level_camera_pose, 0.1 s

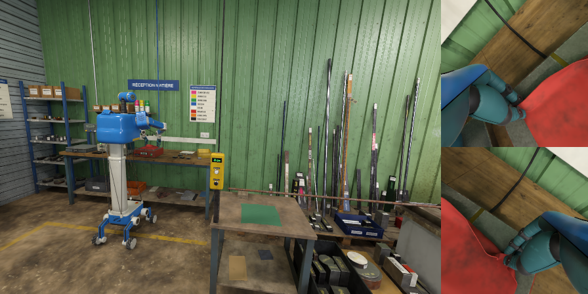R -940 525 2750, -24 94 -23, 13 26 96, 0, tips 15 41 123, 21 54 125, 4 52 124. L -1132 526 2788, -4 97 -26, -13 -26 -96, 0, tips 15 -41 125, 24 -50 126, 5 -48 126. Base. Camera 653, 1 18 98, 100 -4 0
R265631938476594477513526596000t500500500i500500500m500500500 L217631947496597474487474404000t500500500i500500500m500500500 B500500500

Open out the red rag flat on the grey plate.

R266631939476594477513526596004t500494500i500505500m500508501 L217631948t501503498i497494500m499489499
